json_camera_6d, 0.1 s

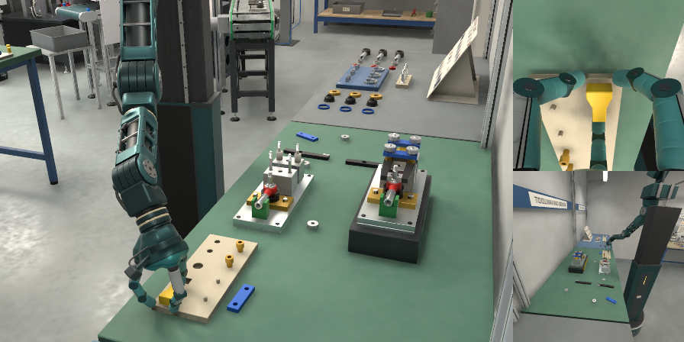R -173 242 1052, 2 90 43, -63 -32 71, 57, tips 0 -26 152, 23 13 152, -49 28 152. Base. Camera 699, -2 -90 -43
{"arm": {"position": [-0.173, 0.242, 1.052], "rotation": [-0.776, 0.283, -0.564, -0.630, -0.323, 0.706], "gripper": 0.057, "thumb": [0.000, -0.026, 0.152], "index": [0.023, 0.013, 0.152], "middle": [-0.049, 0.028, 0.152]}, "base": [0.000, 0.000, 0.000]}

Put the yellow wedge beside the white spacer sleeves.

{"arm": {"position": [-0.173, 0.243, 1.052], "rotation": [-0.776, 0.283, -0.564, -0.630, -0.323, 0.706], "gripper": 0.051, "thumb": [0.000, -0.021, 0.152], "index": [0.019, 0.011, 0.152], "middle": [-0.049, 0.028, 0.153]}, "base": [0.000, 0.000, 0.000]}
